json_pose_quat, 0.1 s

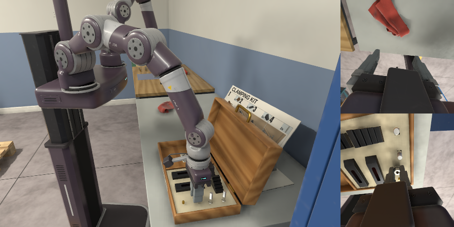R 474 -388 60, -1 1 -100, 28 -96 -1, 17. L 244 412 254, 0 1 -100, 18 -98 -1, 94. Base. Camera 440 -914 572, -8 91 -40, 100 8 -1
{"right": {"position": [0.474, -0.388, 0.060], "rotation": [0.005, -0.990, -0.142, 0.004], "gripper": 0.017}, "left": {"position": [0.244, 0.412, 0.254], "rotation": [0.003, -0.996, -0.090, -0.002], "gripper": 0.094}, "base": [0.000, 0.000, 0.000]}

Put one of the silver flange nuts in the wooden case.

{"right": {"position": [0.474, -0.388, 0.054], "rotation": [0.004, -0.990, -0.142, 0.003], "gripper": 0.000}}
